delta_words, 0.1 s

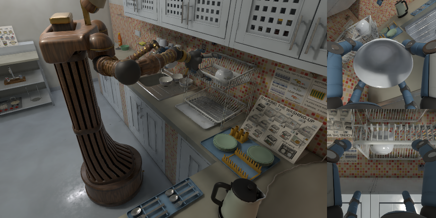R 282 471 1273, 77 42 48, -13 -64 76, 189, tips 0 -104 179, 104 0 179, 0 104 179, -104 0 179. L 56 601 1762, 55 29 -79, -78 -17 -60, 130, tips 0 78 179, 72 0 179, 0 -72 179, -77 0 179. Base. Camera 980, 0 54 84, 100 0 0

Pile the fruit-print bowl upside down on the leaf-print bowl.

R right 2 down 1 tipaway 0 open 1t500500500i500500500m500500500r500500500 L left 3 up 22 near 13 tipnear 6 cw 3 tipright 7 close 15t500484499i476502496m501524496r525500497 B500500500
